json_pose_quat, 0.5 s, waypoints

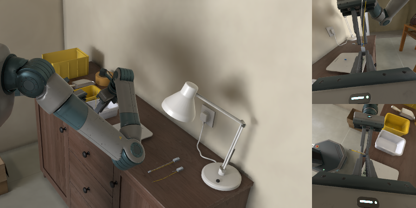R 452 -361 156, 27 47 -84, 87 -50 0, 12. L 467 -336 115, -49 -85 -21, -86 50 0, 12. Camera -1080 -758 1114, 86 8 -50, 14 -99 8
{"right": {"position": [0.452, -0.361, 0.156], "rotation": [0.142, -0.832, -0.479, -0.241], "gripper": 0.012}, "left": {"position": [0.467, -0.336, 0.115], "rotation": [0.546, 0.386, -0.673, 0.316], "gripper": 0.012}}

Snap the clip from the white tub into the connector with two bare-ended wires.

{"right": {"position": [0.453, -0.358, 0.148], "gripper": 0.000}, "left": {"gripper": 0.000}}
